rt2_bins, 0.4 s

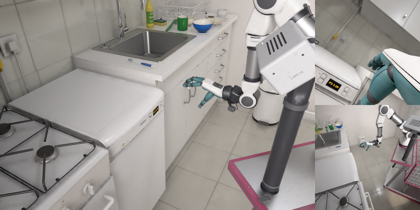R 753 222 882, 55 54 -64, 45 45 77, 96, tips 15 -12 123, 21 106 124, 4 106 125, -12 106 122. Camera -132 607 1436, 82 -21 -53, -26 -96 -3

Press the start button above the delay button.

1 128 128 128 128 128 128 0 128 128 128 128 128 128 128 128 128 128 128 128
